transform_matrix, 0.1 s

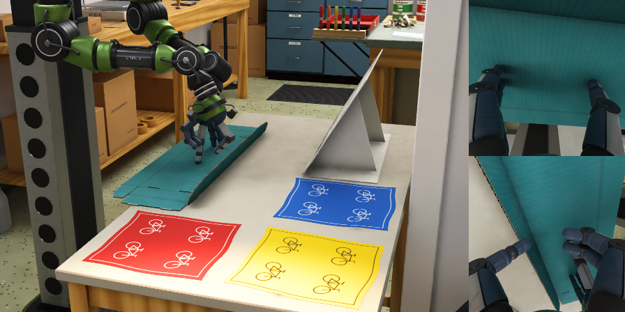R 428 -160 68, -13 2 -99, -98 17 13, 43, tips 0 -31 130, 12 29 130, -12 29 130. L 378 -16 16, 0 1 -100, -1 -100 -1, 126, tips 0 76 145, 12 -74 147, -12 -74 147. Base. Camera 1026 -1644 621, -31 89 -34, 95 33 -1
right matrix: -0.171 -0.977 -0.128 0.428 -0.985 0.169 0.023 -0.160 -0.001 0.130 -0.991 0.068; gripper: 0.043; thumb: 0.000 -0.031 0.130; index: 0.012 0.029 0.130; middle: -0.012 0.029 0.130
left matrix: 1.000 -0.005 0.001 0.378 -0.005 -1.000 0.009 -0.016 0.001 -0.009 -1.000 0.016; gripper: 0.126; thumb: 0.000 0.076 0.145; index: 0.012 -0.074 0.147; middle: -0.012 -0.074 0.147
base: 0.000 0.000 0.000

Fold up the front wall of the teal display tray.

right matrix: -0.162 -0.986 -0.037 0.404 -0.987 0.162 0.002 -0.164 0.004 0.036 -0.999 0.068; gripper: 0.044; index: 0.012 0.030 0.130; middle: -0.012 0.030 0.130
left matrix: 1.000 0.002 -0.003 0.377 0.002 -1.000 0.027 -0.014 -0.003 -0.027 -1.000 0.004; gripper: 0.118; thumb: 0.000 0.070 0.148; index: 0.012 -0.066 0.150; middle: -0.012 -0.065 0.149
